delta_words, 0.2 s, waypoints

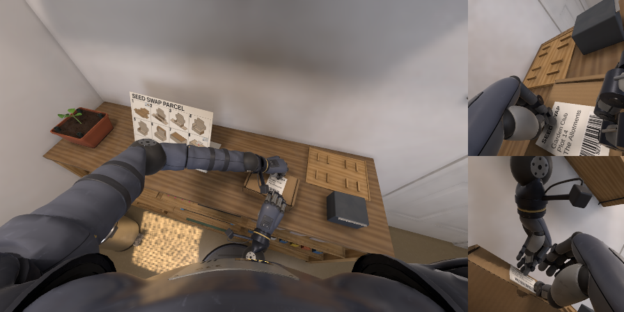R 144 630 230, 37 52 77, 23 -85 47, 15, tips 15 32 124, 21 62 125, 4 62 125, -12 63 122, -27 65 110. L 195 650 331, 23 97 8, -93 24 -26, 0, tips 13 -57 118, 21 -43 122, 4 -52 125, -13 -51 121, -28 -53 109. Base. Head 0 56. Camera 1548, 0 83 56, 100 0 0

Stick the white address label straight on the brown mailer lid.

R down 1 away 1 tipaway 0 close 1t500500501i500500500m501500500r500500500l500500500 L left 2 down 6 away 1 tipaway 0t507478484i499514492m501512494r500500500l500500500 B500500500
